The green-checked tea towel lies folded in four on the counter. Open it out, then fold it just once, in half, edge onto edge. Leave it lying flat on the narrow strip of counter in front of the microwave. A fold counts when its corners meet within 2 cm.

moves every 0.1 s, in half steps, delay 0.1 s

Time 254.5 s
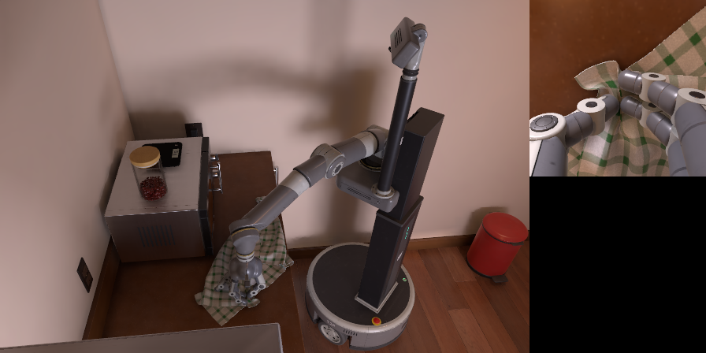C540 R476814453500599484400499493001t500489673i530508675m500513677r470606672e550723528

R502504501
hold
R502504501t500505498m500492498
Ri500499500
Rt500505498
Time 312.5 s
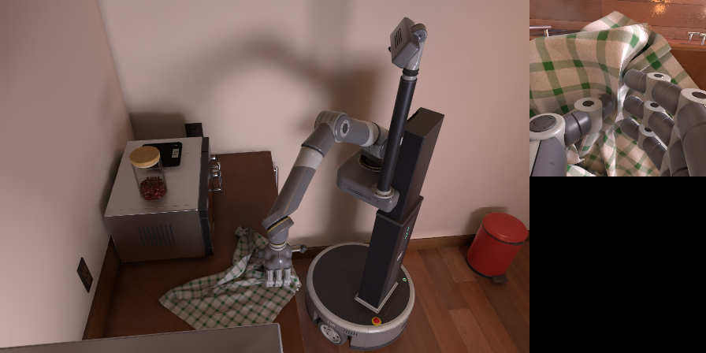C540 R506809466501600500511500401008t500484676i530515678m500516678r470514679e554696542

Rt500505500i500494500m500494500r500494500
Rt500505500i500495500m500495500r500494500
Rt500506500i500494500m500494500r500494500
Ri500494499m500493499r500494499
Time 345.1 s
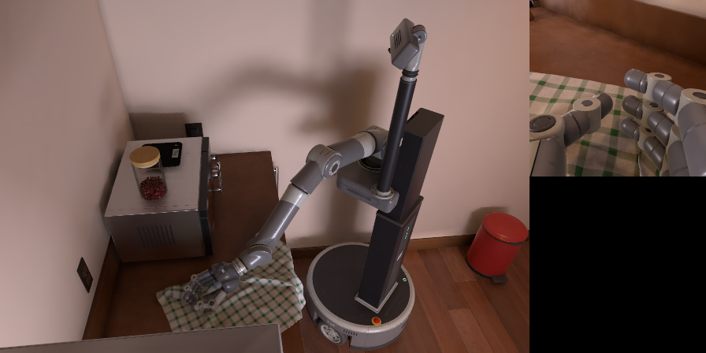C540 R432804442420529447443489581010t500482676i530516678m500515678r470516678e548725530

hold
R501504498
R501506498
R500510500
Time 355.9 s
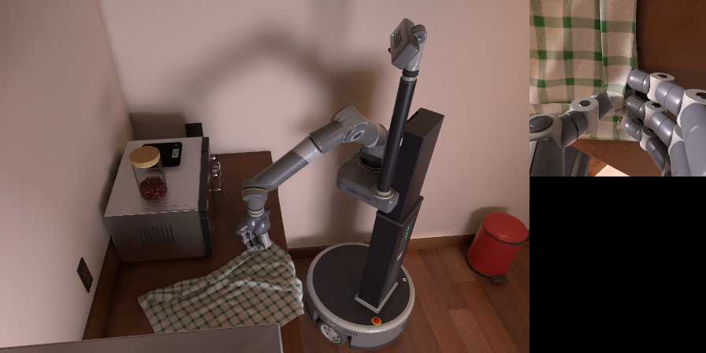C540 R485810509500600499434501575013t500481676i530518678m500518678r470518678e567690536

Rt500504500i500495500m500495500r500495500
Rt500504500i500495500m500495500r500495500
Rt500504500i500495500m500495500r500495500
Rt500504500i500495500m500495500r500495500
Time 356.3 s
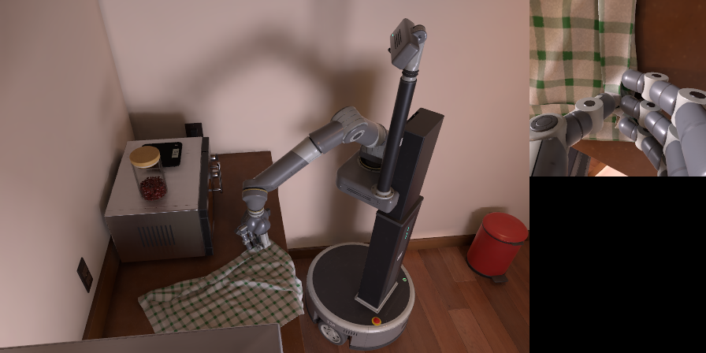C540 R485810509500600499434501575004t500485676i530513678m500512678r470513678e567691536

Rt500504500i500495500m500495500r500495500
Rt500504500i500495500m500494500r500495500
Rt500505500i500495500m500494499r500495500
Rt500506500i500496500r500496500
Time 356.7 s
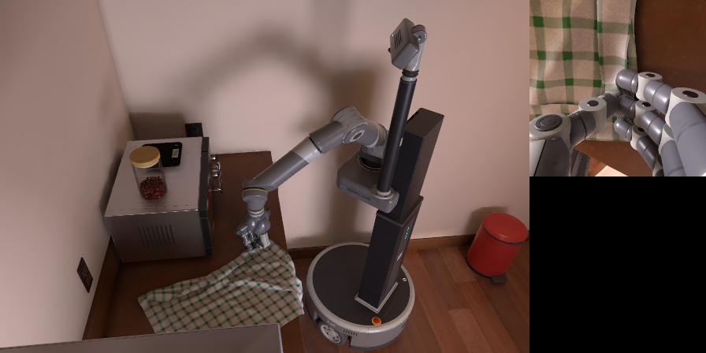C540 R485810509500600499434501575000t500488676i530507678m500508679r470507678e567691536

hold
R500498500t500505498i500498499m500493498r500498499
R498492504501500503500t500509495i500496498m500491496r500496498
R496484507t500512494i500494498m500489496r500494498
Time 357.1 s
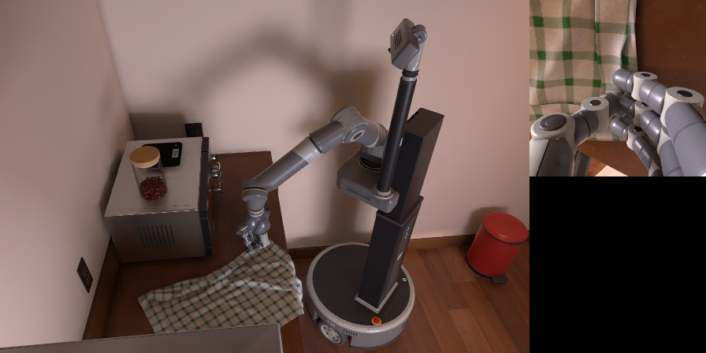C540 R485810509500600499434501575000t500490677i530503678m500509680r470503678e567691536

R495476509499500502500
R493472510498500504500i500497499r500497499
R493470510500500504500t500511495
R495472509
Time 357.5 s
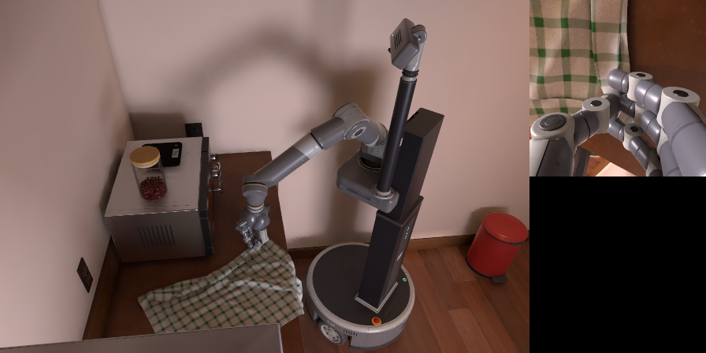C540 R483806511497600498434500575000t500492676i530498676m500509680r470498676e568688538

R496480507
R497488505t500499500i500509502m500497498r500509502
R498494504
hold
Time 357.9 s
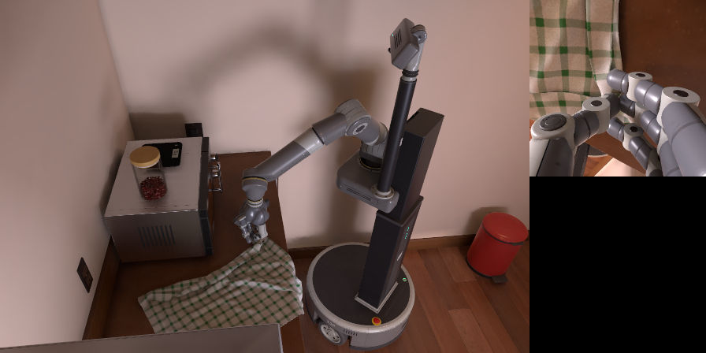C540 R482801512496600499434499575000t500491676i530498676m500509680r470498676e570685539

R500500500t500501499m500497498
R500500500499500502500t500504498i500500499m500496498r500501500
Rt500506497i500499499m500495497r500499499
Rt500507497i500498499m500494497r500498499
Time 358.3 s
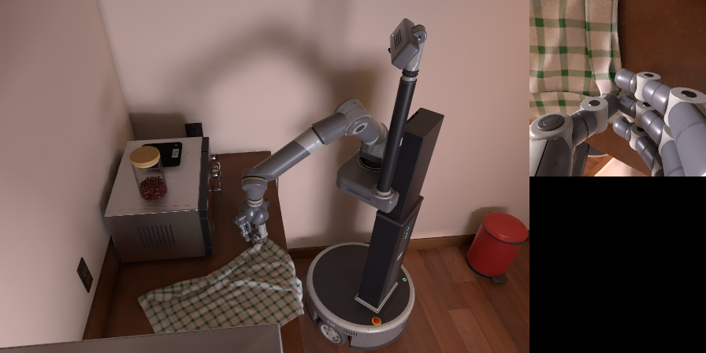C540 R482801512496600498434498575000t500490676i530506678m500509679r470506678e570685539

Rt500508496i500498499m500493497r500497499
Rt500509496i500497499r500497499
Rt500508497
Ri500499500
Rt500506497
Rt500505498i500501501m500493498r500501501
Rt500504499
Rt500504498
Rt500503499i500501500m500494498r500501500
Rt500502499i500502500m500495498r500502500
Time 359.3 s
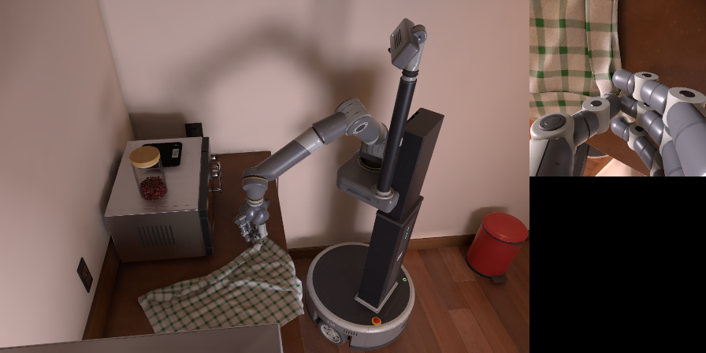C540 R482801512496600498434498575000t500492676i530503677m500510680r470504677e570685539

hold
Rt500504498i500501500m500494497r500501500
Rt500505498i500499500m500493498r500499500
Rt500506497m500493497
hold
Rt500505498m500494497
hold
Rm500493498
Rt500505498
hold
Rt500504498m500493497
Rm500494497
hold
Rm500493498
Rt500505498m500493498
hold
Rt500504498
hold
hold
hold
Rt500505498
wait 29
R502498501504504500500
R504498502509508500500t500503499i500501500m500495498r500501500
R505498503512512502500t500495500i500508501m500501498r500508501
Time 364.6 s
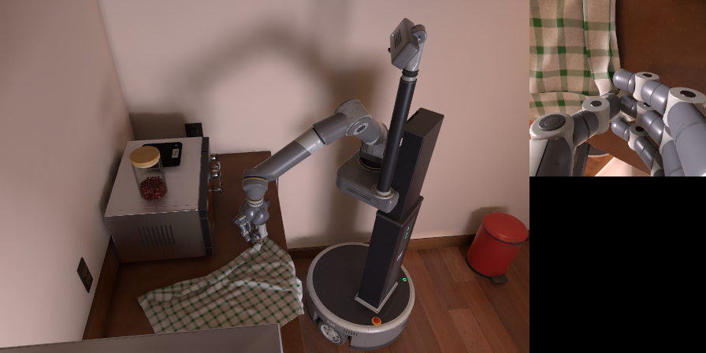C540 R482801513496600501435497576000t500492675i530504677m500510680r470504677e570685539

R504496505518516505500t500496500i500506501m500500498r500506501
R508498506521522507500t500488500i500514501m500508499r500514501
R509498505522524509500t500496500i500504500m500502499r500504500e517518471
R506498505524524510500t500489500i500510500m500510500r500510500e512516477
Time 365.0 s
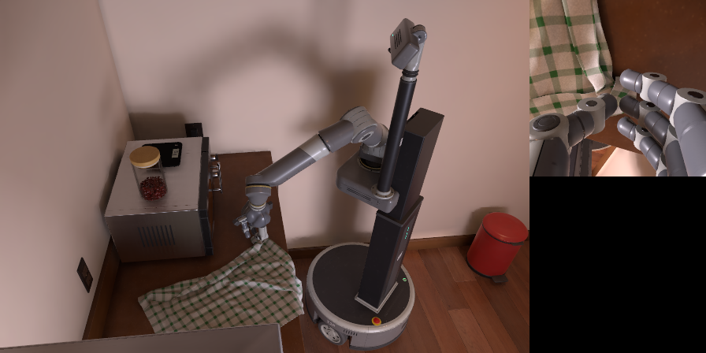C540 R484800514493599515447484583005t500485676i530513678m500514678r470514678e574689533

R505498507523524512500t500496500i500503500m500503500r500503500e509518478
R506498505520522513500t500488500i500511500m500511500r500511500e508516480
R507498504520518510500t500496500i500504500m500503500r500504500e506516485
R504500505514512507500t500489500i500511500m500510500r500511500
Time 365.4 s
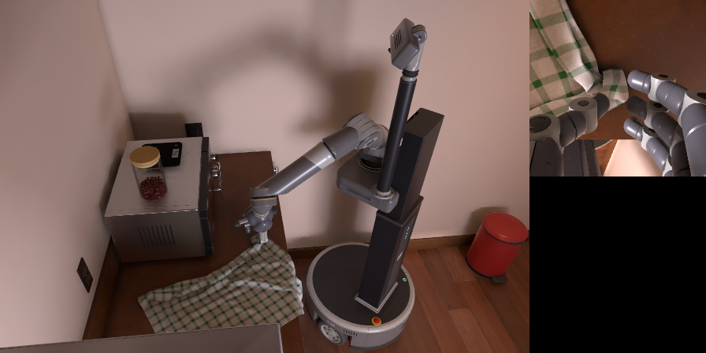C540 R485799516489594532465466587021t500477676i530521678m500521678r470521678e576692528

R503502504509508505500t500492500i500508500m500508500e498508495
R501510503505504503500
R499518502502502501500e487504503
R502526501
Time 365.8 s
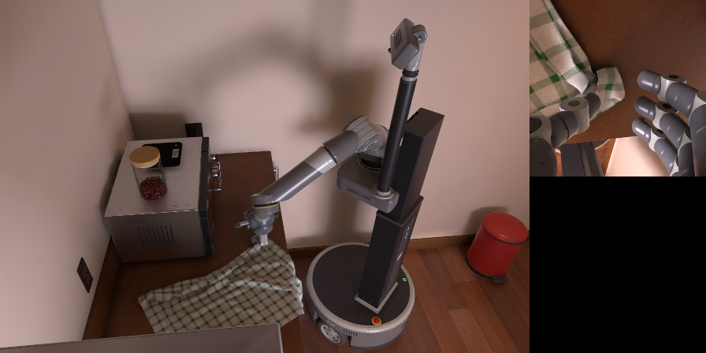C540 R486800517487592538470460587037t500469676i530529678m500529678r470529678e576694527

R502524501e488504505
R502514501
hold
hold
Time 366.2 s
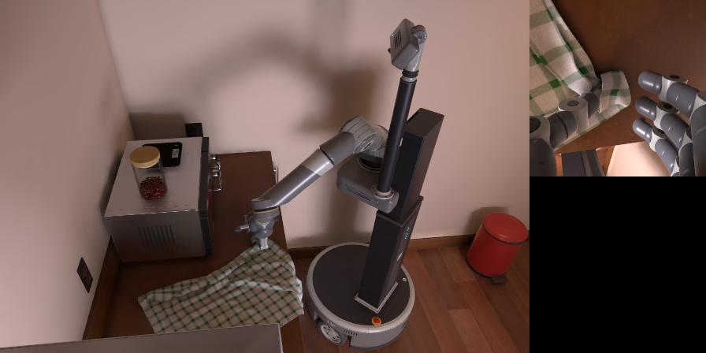C540 R486804517488591539471460587039t500468676i530530678m500530678r470530678e573695527

hold
R500502500
R500506500
R502508501e493498505
R502506501
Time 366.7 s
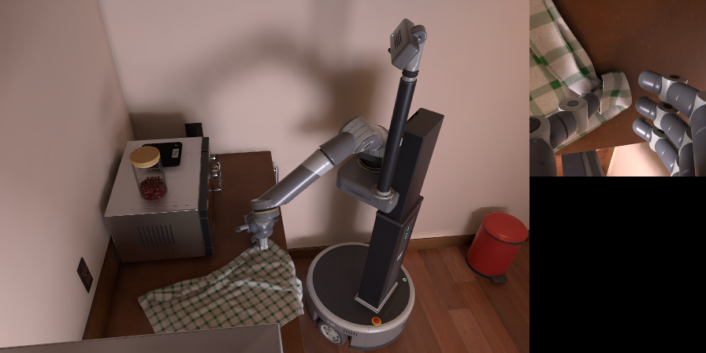C540 R486805517488591538471460587039t500468676i530530678m500530678r470530678e573695527

R499504502e491496509
R500506500
R500506500
R500504500
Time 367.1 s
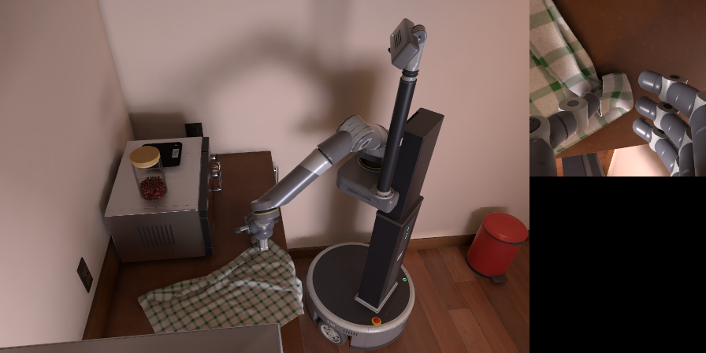C540 R486806517488592538471460587039t500468676i530530678m500530678r470530678e571695529

R500504500
Rt500499500
R500500500
hold
hold
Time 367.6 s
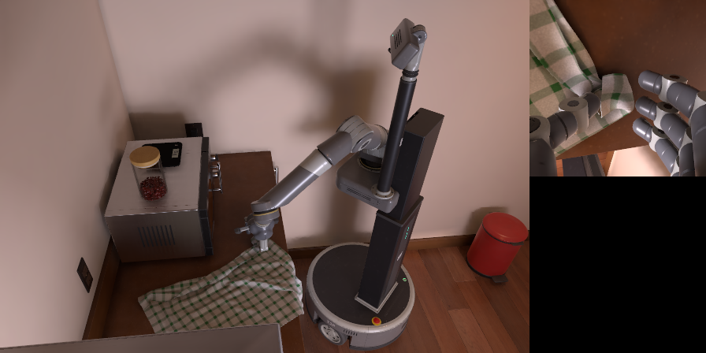C540 R486807517488592538471460587039t500468675i530530678m500530678r470530678e571695528

Rt500498501
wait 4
R501502503
R499504502
R500506500
R502510501t500499500
hold
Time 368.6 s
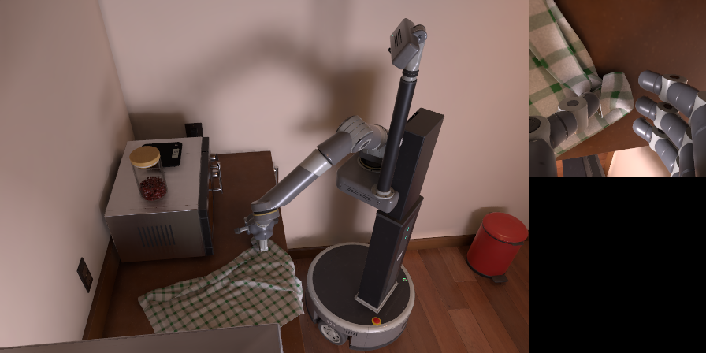C540 R486807517488592538471460587040t500467676i530530678m500530678r470530678e571695528

R500502500
hold
hold
hold
R501502503492500498500
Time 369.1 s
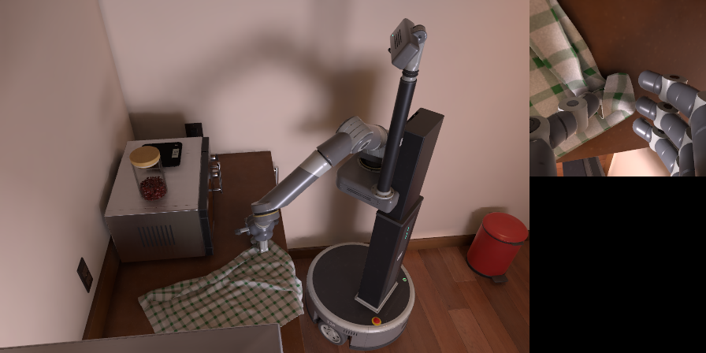C540 R486808517488592538471460587040t500467676i530530678m500530678r470530678e571696528

R499504506484500496500t500498500i500501500m500501500r500501500
R497506510476500494500
R496508507471500492500
R495506506473500491500t500497500r500501500
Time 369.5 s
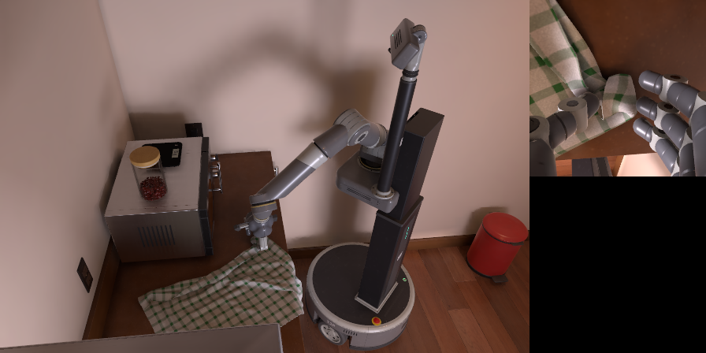C540 R486810518491596525470473591040t500467676i530531678m500531678r470531678e569691533

R495502506479500493500t500499500r500499500
R497500505t500503500i500498500m500498500r500498500
R497500505t500503500i500497500m500497500r500497500
R497502505t500502500i500499500m500499500r500499500
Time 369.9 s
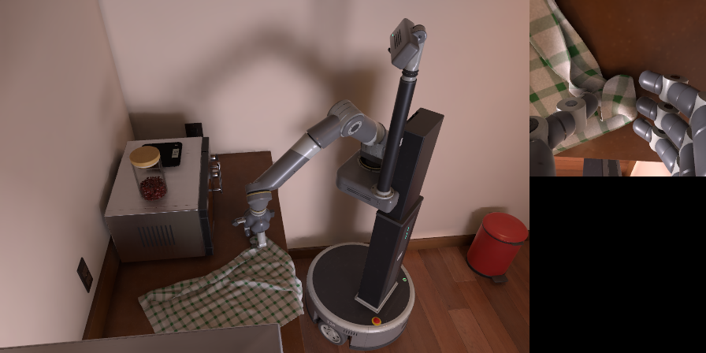C540 R485811519495599513469486594040t500467676i530530678m500531678r470530678e565687541

R497502505502500501500t500505499i500497499m500497499r500497499
Rt500500501i500499500m500500501r500499500
R500500504502500501500t500503500i500498500m500498500r500498500
R500500504504500500500t500506498i500496499m500496499r500496499
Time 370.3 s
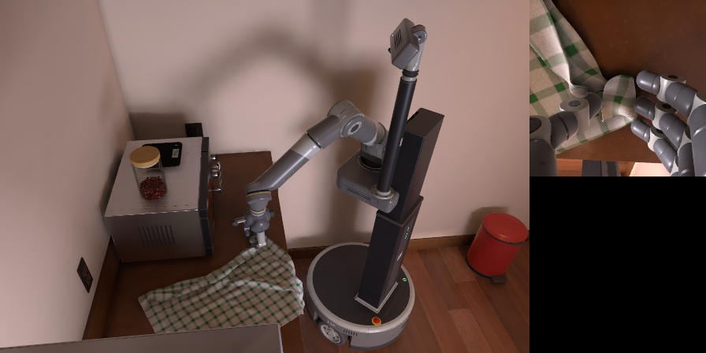C540 R484811520494599514469485594036t500469676i530528678m500529678r470528678e564688541

Rt500510497i500495499m500494499r500494499
R500500500502500501500i500495499m500495499
R499500502t500506499
Rt500504500i500497500m500497500r500497500
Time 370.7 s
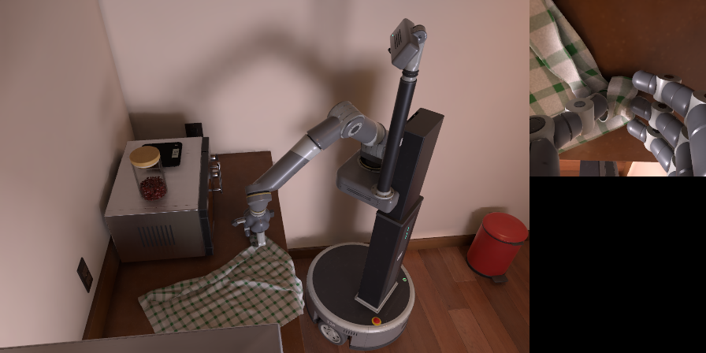C540 R484811520494599516469483593024t500477674i530524677m500524677r470523677e565688540

Rt500504500i500497500m500497500r500497500
Ri500497500m500497500r500497500
Rt500503500i500496500m500496500r500497500
Rr500497500
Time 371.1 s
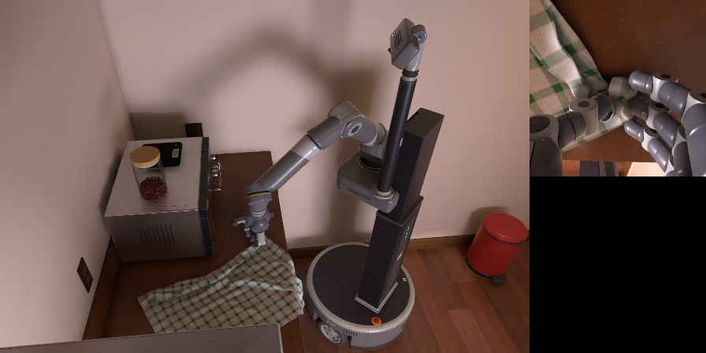C540 R484811520494599516469483593016t500481673i530520677m500521677r470520677e565688540

Rt500500501i500499500m500498500r500498500
Rt500499501
Rt500498502i500500501
Rt500498501r500500501
Rt500498501i500500501m500501501
Rm500500501
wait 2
R499500502t500501501i500499500m500498500
R499500502502500501500t500501500r500499500
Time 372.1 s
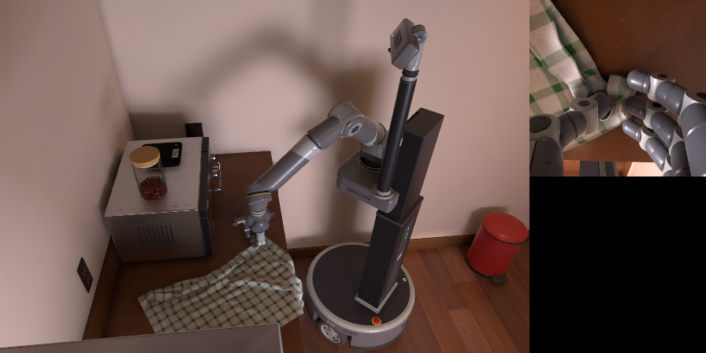C540 R484811520494599516469483593015t500480675i530519678m500519678r470518678e565688540

R497498501t500505498i500497499m500497499r500497499
R497498501504500502500t500509497i500495499m500495499r500494499
R496496503504500500500
R497498501504500500500m500497499
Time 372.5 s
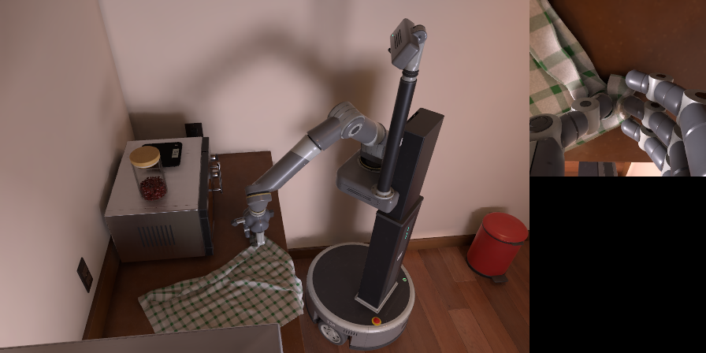C540 R483811521493598518469481593009t500483674i530516677m500516677r470515677e565689540

R497500501504500502500t500504499i500497499m500497499r500497499
Rt500503499i500497499m500497499
R499500502502500501500
Rt500502500i500498500r500498500
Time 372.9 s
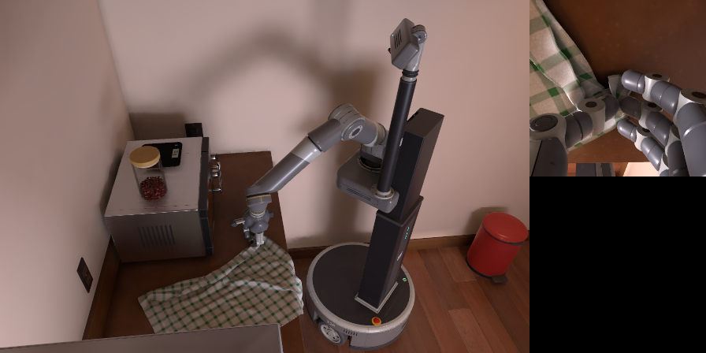C540 R483810521493598520469479593001t500489673i530513677m500513677r470511677e565689539

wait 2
Rt500503499i500499500m500497500r500498500
hold
Ri500498500m500496499
Rt500503499
Rm500496499r500499500
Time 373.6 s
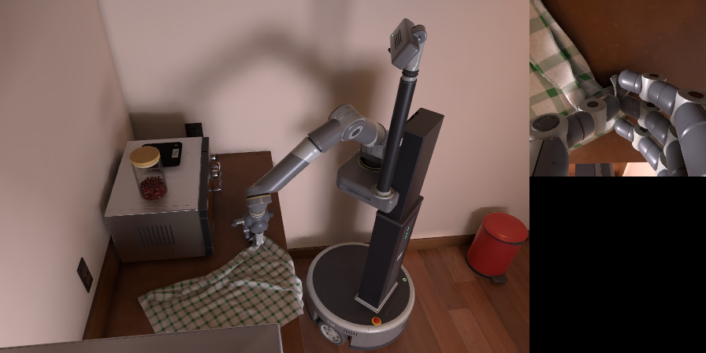C540 R483811521492598521469478593000t500490673i530509676m500512677r470508676e565690538

hold
Rt500503499i500499500
R500498500r500499500
R502494501498500499500t500503499m500495498
R503488504496498498500
R503480506493496496500t500503499
R503472508488496496500
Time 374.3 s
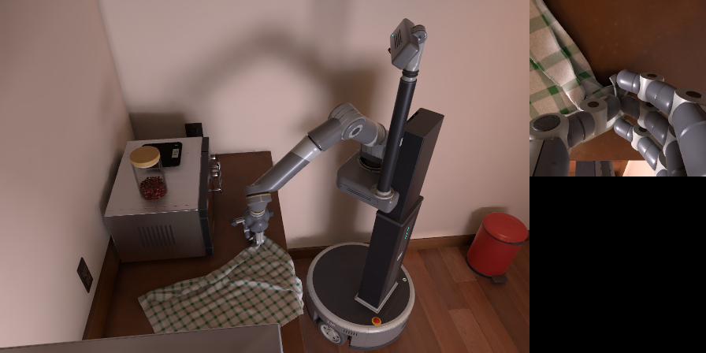C540 R483809521493598519468479593000t500491673i530508676m500512678r470507677e565689539

R502468510488496496500i500499500r500499499
R504470509489496494500
R503476508491496495500t500503499r500499500
R502482505493498496500
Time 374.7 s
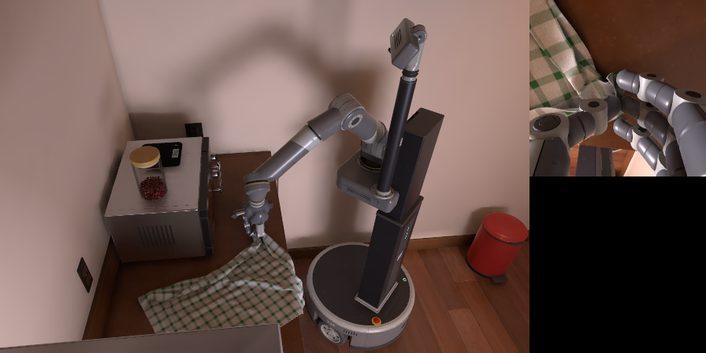C540 R484803523495599511465488593000t500491673i530507676m500512678r470506676e565683546

R501490503t500503499
Rm500496499
Rt500498503i500499502m500497501r500499502
Ri500500502r500500502
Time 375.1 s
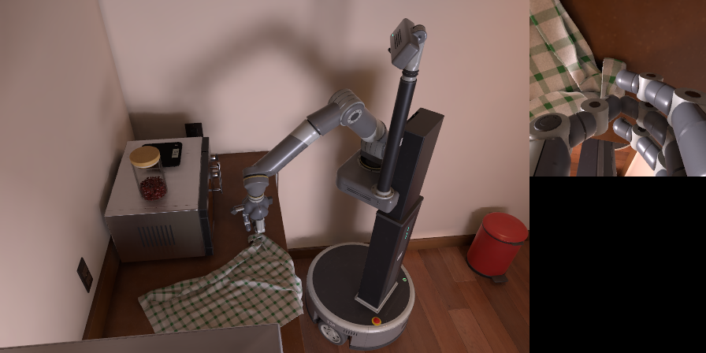C540 R484801523497600508464491593000t500492673i530507676m500510677r470506676e565681549

Rt500499502m500496500
Rt500501500i500499499m500498499r500499499
Rt500505498i500496498m500495498r500497498
Rt500508496i500495498m500494497r500495498
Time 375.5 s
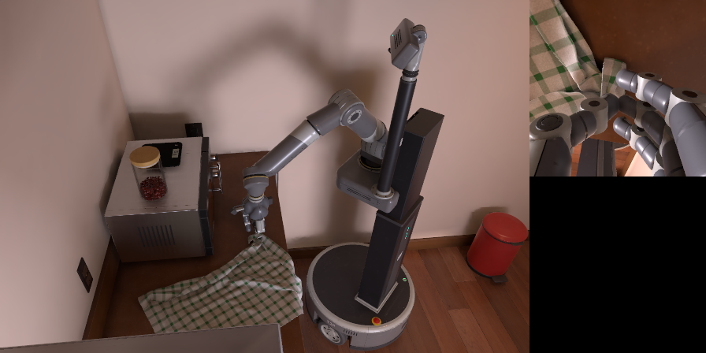C540 R484801523497600508464491593000t500490675i530507678m500509679r470506678e565681549

hold
Rt500507497
hold
hold
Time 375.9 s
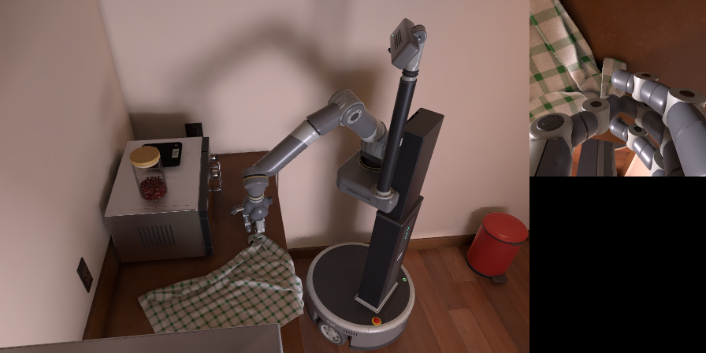C540 R484801523497600508464491593000t500493674i530502676m500510678r470502676e565681549

R498500499497502501500t500502499i500503500m500496498r500503500
R494502499495502502500t500498500i500506501m500498499r500506501
R492504498493504501500t500486502i500516502m500508500r500517502
R490504497490506497500t500494502i500508502m500501500r500508502
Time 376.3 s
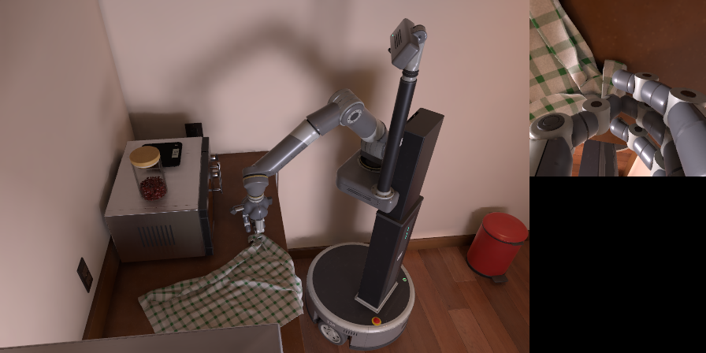C540 R483801523496600506465493593000t500492674i530504676m500510678r470503676e565681549

R486504497490508497500t500487501i500512501m500509500r500513501
R484504496490508497500t500496501i500504501m500503500r500504501
R488504498490506497500t500489500i500511500m500511500r500511500
R492504498492504498500t500483500i500517500m500517500r500517500
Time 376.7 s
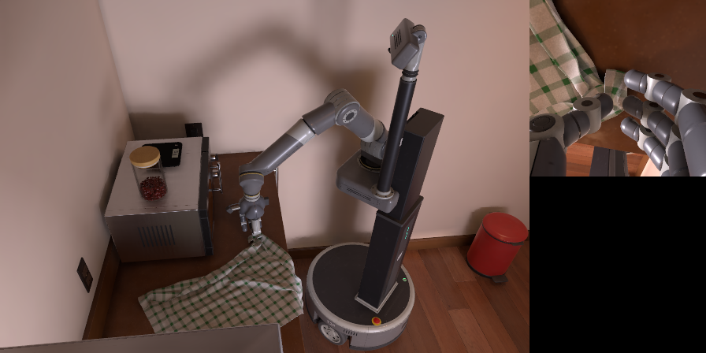C540 R480802522498600500470500595012t500481676i530517678m500517678r470517678e562682551

R496510500494502499500
R498518499
R499524502498500499500
R499526502
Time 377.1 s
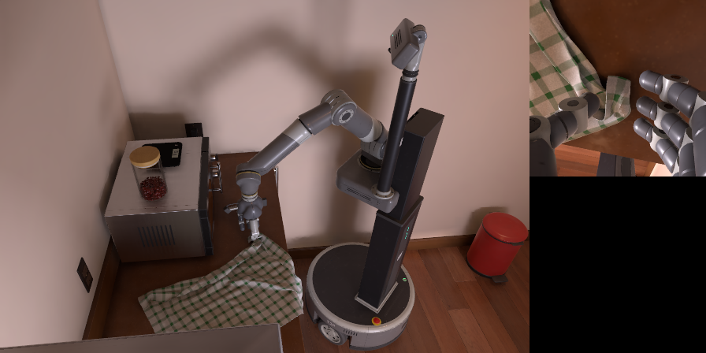C540 R479805522500600495471504596042t500467676i530532678m500532678r470532678e559683552

R501522503
R502516501
R502510501
hold
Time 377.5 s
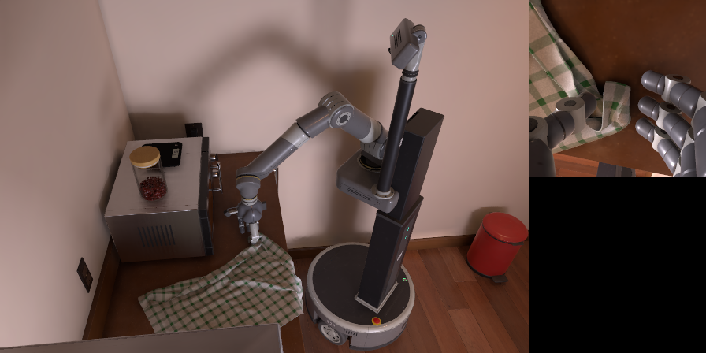C540 R479810522500600495472505596046t500465676i530534678m500534678r470534678e557685552

hold
R500498500
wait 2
R500500500
R500502500
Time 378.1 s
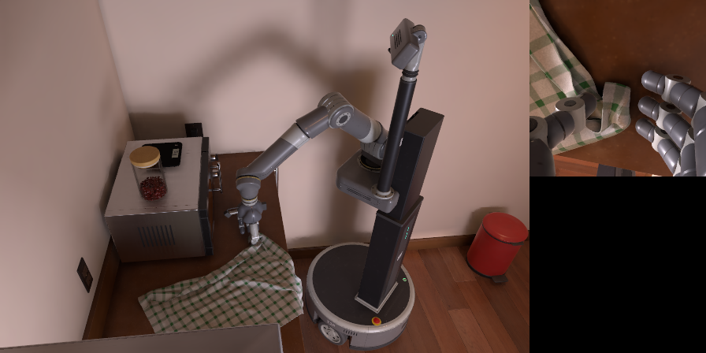C540 R479810522500600495472505596046t500465676i530534678m500534678r470534678e557686552

R502504501498500499500
R502504501
R500504500
R501504498
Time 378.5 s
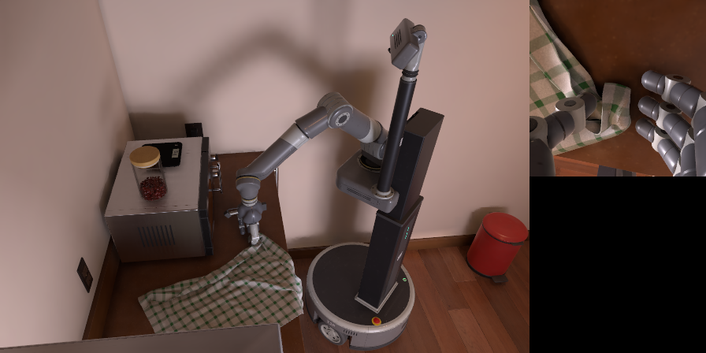C540 R479811522500600494472506596046t500465676i530534678m500534678r470534678e557686552

R500504500
R500504500
R500504500
R502504501
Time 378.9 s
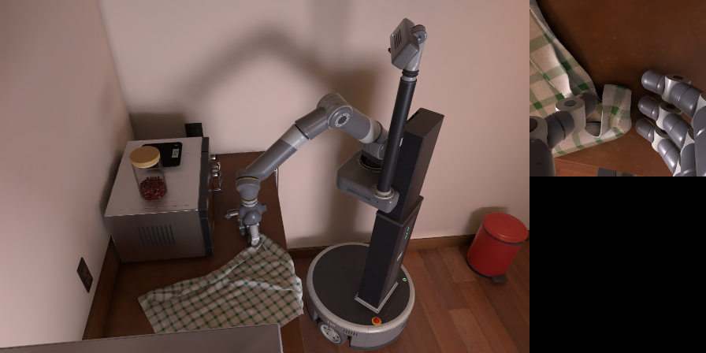C540 R479812522500600494472506596046t500465676i530534678m500534678r470534678e556686552

R502504501
R500504500
R500504500
R500504500
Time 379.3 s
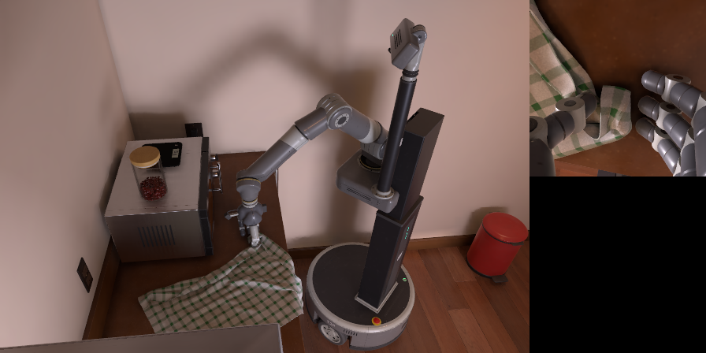C540 R479813522500600494472506596046t500465676i530534678m500534678r470534678e556687552

hold
R500504500
hold
R500500500
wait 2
R502500501
hold
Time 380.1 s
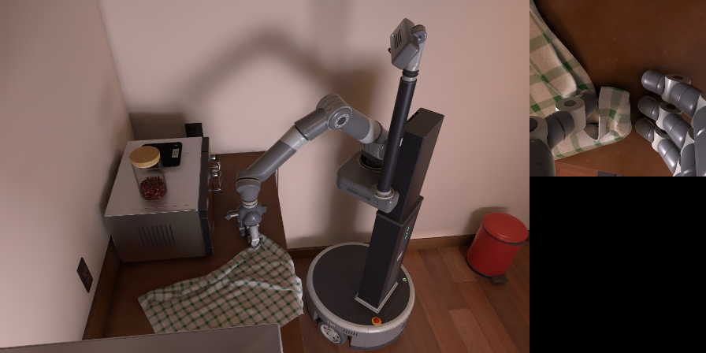C540 R479813522500600494472506596046t500464676i530534678m500533678r470533678e556687552

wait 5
R501502498
hold
Rt500501500i500499500m500499500r500499500
R501502498t500505499i500498499m500497499r500497499
R502502496t500508498i500496499m500496499r500496499
R503502495t500509498i500495499m500494499r500495499
